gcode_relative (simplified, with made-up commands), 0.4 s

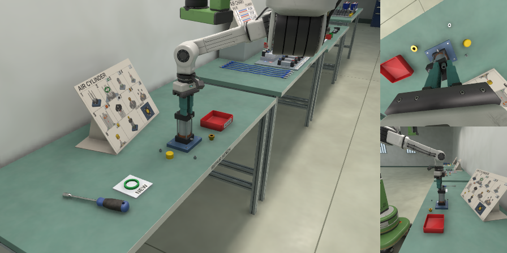R 809 -115 161, 0 0 -100, -3 100 0, 19. Base. Camera -52 676 684, 65 -61 -45, -68 -73 1

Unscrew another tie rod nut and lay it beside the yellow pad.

G91 G1 X-0.7 Y0.3 Z-0.4 A-0.4 B-0.3 C-32.0 S14.1
